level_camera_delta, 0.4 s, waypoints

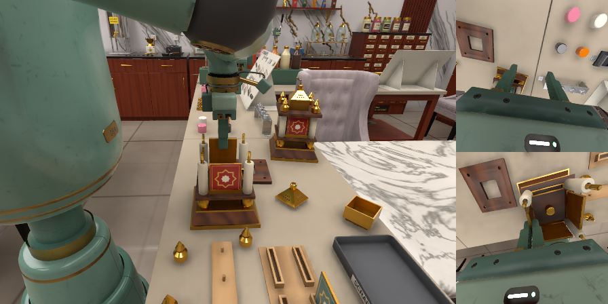R -8 238 529, 0 100 0, 6 0 -100, 4. L 35 185 860, 0 100 0, 0 0 100, 59. Base. Camera 386, 1 44 90, 100 -2 0

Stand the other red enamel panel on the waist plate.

R502503500500499500499 L499500500500500500500 B500500500
